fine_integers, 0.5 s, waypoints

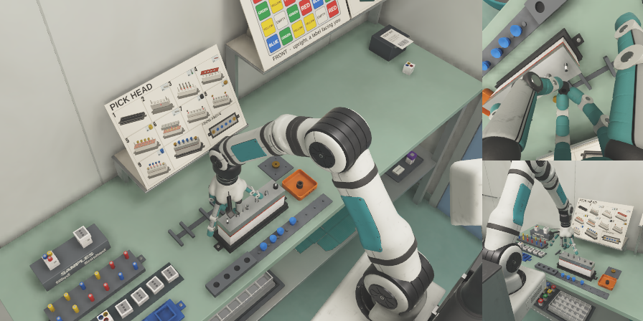R 567 -15 156, 0 0 -100, 99 -14 0, 10, tips 0 -13 146, 94 -31 143, 8 12 146, -7 9 146, -97 -32 142. Camera -5 597 1409, 41 -48 -78, -76 -65 0
56655,-1474,15650,23662,20599,-15,1025,0,-1318,14576,9421,-3057,14297,847,1186,14595,-681,941,14552,-9721,-3177,14182

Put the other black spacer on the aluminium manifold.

55943,1,15420,23715,20652,-4,0,0,-708,14264,8864,-2934,14537,639,696,14296,-385,545,14352,-9939,-3251,14033
